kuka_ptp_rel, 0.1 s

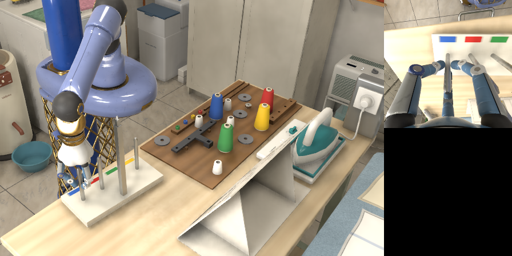R joints 31 48 -32 80 27 60 -121, 404 -428 95, 0 0 -100, 61 79 0, 14, tips 0 -15 146, 13 8 146, -13 8 146. Torso joints 594. Base. Camera 1142 -930 916, -47 65 -59, 79 61 4

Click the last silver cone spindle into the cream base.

GRIP(30.4)
SET_middle({middle_x 0.8, middle_y -1.2, middle_z -0.1})
